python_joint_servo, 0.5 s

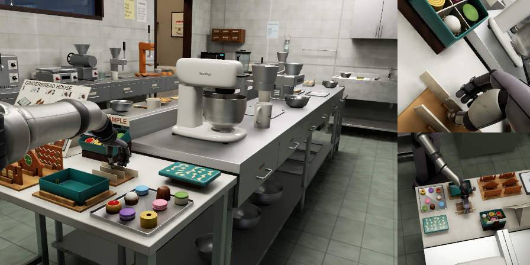R joints 89 15 58 27 89 48 -127, 724 -227 29, 0 0 -100, 87 -49 0, 22, tips 12 22 104, 18 56 105, 3 57 105, -10 57 102. Torso joints 788. Base. Camera -407 -485 441, 97 -2 -25, -1 -100 4
arm.servo_j([1.545, 0.264, 1.013, 0.478, 1.548, 0.835, -2.213])
arm.gripper.move(0.022)
arm.move_thumb(0.012, 0.022, 0.104)
arm.move_index(0.018, 0.056, 0.105)
arm.move_middle(0.003, 0.057, 0.105)
arm.move_ring(-0.010, 0.057, 0.102)
torso.move(0.788)
base.move(0.000, 0.000, 0.000)

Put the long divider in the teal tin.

arm.servo_j([1.523, 0.250, 1.011, 0.455, 1.544, 0.822, -2.210])
arm.gripper.move(0.016)
arm.move_thumb(0.013, 0.027, 0.104)
arm.move_index(0.018, 0.051, 0.105)
arm.move_middle(0.003, 0.052, 0.105)
arm.move_ring(-0.010, 0.052, 0.102)
